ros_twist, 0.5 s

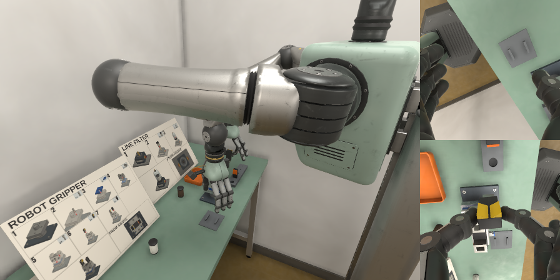R 517 -168 197, -2 0 -100, -96 -27 2, 19, tips 0 -20 144, 23 79 145, 0 17 146, -23 79 145. L 363 125 204, 0 1 -100, 94 -34 0, 99, tips 0 59 145, 23 -58 147, 0 -58 147, -23 -58 147. Base. Camera -38 609 714, 59 -68 -43, -76 -65 0

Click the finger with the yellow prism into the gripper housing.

right_twist: {linear: {x: -0.015, y: 0.212, z: 0.022}, angular: {x: 0.01, y: 0.01, z: -0.01}}
right_gripper: {position: 0.004}
right_thumb: {thumb_x: 0.000, thumb_y: 0.000, thumb_z: 0.000}
right_index: {index_x: 0.000, index_y: 0.000, index_z: 0.000}
right_middle: {middle_x: 0.000, middle_y: 0.000, middle_z: 0.000}
right_ring: {ring_x: 0.000, ring_y: 0.000, ring_z: 0.000}
left_twist: {linear: {x: 0.001, y: 0.002, z: -0.001}, angular: {x: 0.00, y: 0.00, z: 0.00}}
left_gripper: {position: 0.100}
left_thumb: {thumb_x: 0.000, thumb_y: 0.000, thumb_z: 0.000}
left_index: {index_x: 0.000, index_y: 0.000, index_z: 0.000}
left_middle: {middle_x: 0.000, middle_y: 0.000, middle_z: 0.000}
left_ring: {ring_x: 0.000, ring_y: 0.000, ring_z: 0.000}
cmd_vel: {linear: {x: 0.000, y: 0.000}, angular: {z: 0.000}}
